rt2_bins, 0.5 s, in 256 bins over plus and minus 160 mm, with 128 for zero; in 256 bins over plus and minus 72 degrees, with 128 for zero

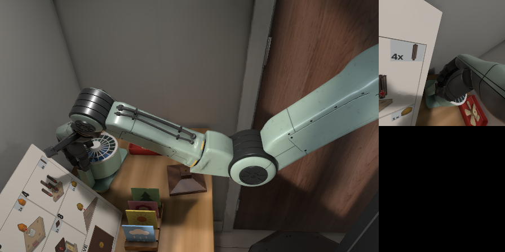R 778 -83 865, 1 1 -100, 73 -68 0, 17, tips 19 38 149, 31 74 150, 8 73 150, -13 49 73. Base. Camera 466 412 1426, 3 -76 -65, -100 -4 0

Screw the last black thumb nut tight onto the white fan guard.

0 128 128 128 128 128 128 194 128 124 128 128 132 128 128 133 128 128 127 132 128 128 128
